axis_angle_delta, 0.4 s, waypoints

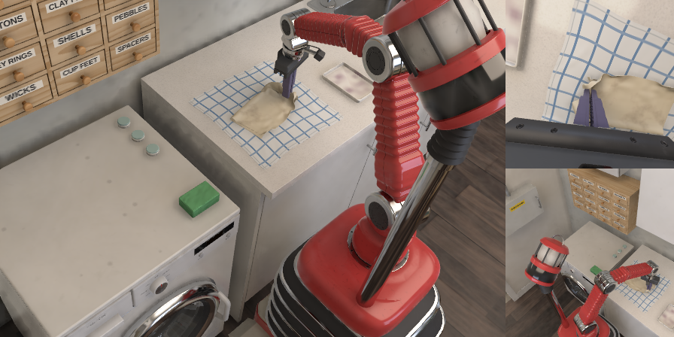R 561 -163 942, 1 -7 -100, -19 98 -7, 4. Camera -255 931 2120, 42 -50 -76, -69 -72 10

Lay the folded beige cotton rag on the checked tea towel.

position: 0.1 -0.4 1.0; rotation: -0.98 -0.19 -0.02 4.1; gripper: 0.0
